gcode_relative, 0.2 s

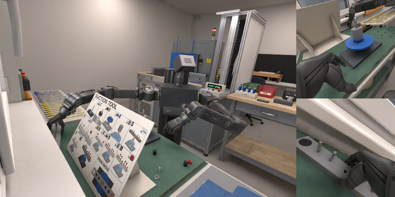R 483 -686 829, 12 7 -99, 51 -86 0, 40, tips 13 14 105, 18 66 105, 3 66 105, -11 66 102, -23 72 92. L 410 -75 867, -34 -19 -92, -50 87 1, 38, tips 13 -5 105, 13 -73 105, 5 -37 62, -9 -34 55, -18 -32 50. Base. Camera 1202 -182 1273, -96 -3 -27, -5 100 8

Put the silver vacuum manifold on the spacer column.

T1 G91 G1 X-1.6 Y-1.4 Z12.4 A0.1 B0.2 C0.1 S24.8
T2 G91 G1 X0.0 Y0.0 Z0.0 A0.0 B0.0 C0.0 S37.8
